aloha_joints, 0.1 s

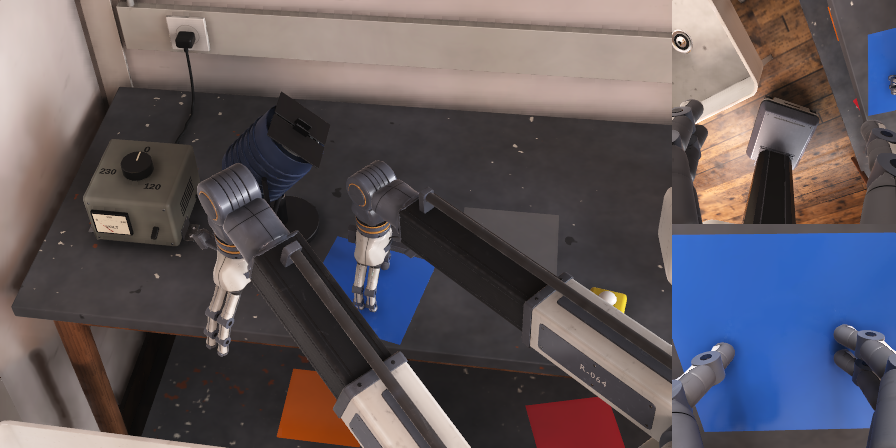R joints -5 87 247 1 -88 -119, 712 -104 16, -1 1 -100, -57 82 1, 84, tips 0 -51 145, 12 49 147, -12 51 147. L joints 2 110 181 0 -110 104, 614 189 259, 0 0 -100, 28 -96 0, 126, tips 0 75 145, 12 -74 147, -12 -74 147. Torso joints 664. Camera -282 581 1453, 59 -36 -73, -57 -82 -6
[0.035, 1.928, 0.181, 0.002, -1.926, 1.820, 1.00, 0.000, 0.075, 0.145, 0.012, -0.074, 0.147, -0.012, -0.074, 0.147, -0.095, 1.523, 0.247, 0.012, -1.529, -2.085, 0.66, 0.000, -0.051, 0.145, 0.012, 0.049, 0.147, -0.012, 0.051, 0.147, 0.664]

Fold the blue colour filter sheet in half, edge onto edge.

[0.034, 1.929, 0.181, 0.002, -1.926, 1.820, 1.00, 0.000, 0.075, 0.145, 0.012, -0.074, 0.147, -0.012, -0.074, 0.147, -0.122, 1.518, 0.235, 0.006, -1.527, -2.158, 0.67, 0.000, -0.051, 0.145, 0.012, 0.051, 0.147, -0.012, 0.049, 0.147, 0.663]
